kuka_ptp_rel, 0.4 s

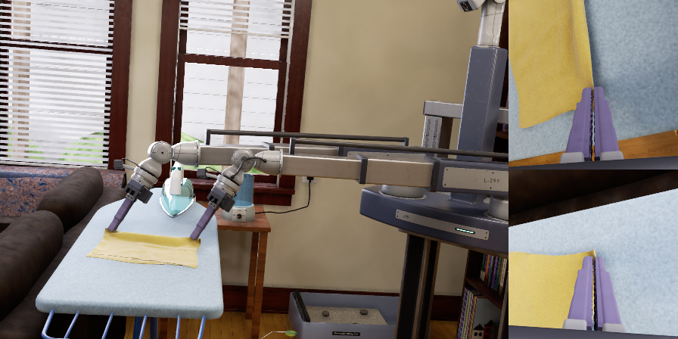R joints 32 194 183 9 -59 -155, 832 -619 907, 51 -15 -85, -76 -54 -36, 2. L joints -47 175 197 -16 -61 166, 702 -436 909, 51 -19 -84, -80 -47 -37, 2. Torso joints 621. Camera 1816 669 1373, -76 -63 -17, -65 76 8

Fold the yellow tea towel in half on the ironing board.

R: GRIP(22.0)
L: GRIP(20.7)
